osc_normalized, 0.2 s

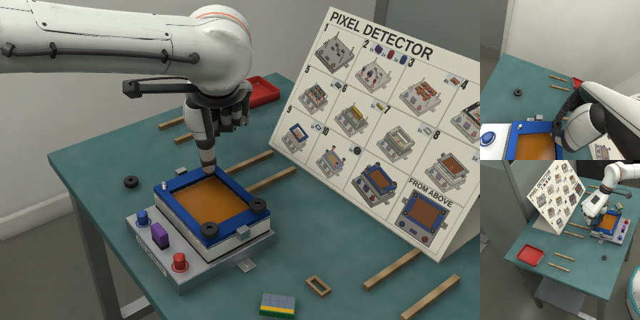R 577 -10 96, 1 -1 -100, 70 71 0, 9, tips 22 45 176, 22 87 178, 10 64 89, -14 61 79, -31 60 72. Base. Camera 68 -517 611, 61 52 -59, 64 -77 -2

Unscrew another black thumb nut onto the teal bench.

[0.002, 0.001, 0.003, 0.004, -0.003, 0.328, 1.00, 0.000, 0.000, 0.000, 0.000, 0.000, 0.000, 0.000, 0.000, 0.000, 0.000, 0.000, 0.000, 0.000, 0.000, 0.000, 0.000, 0.000, 0.000]
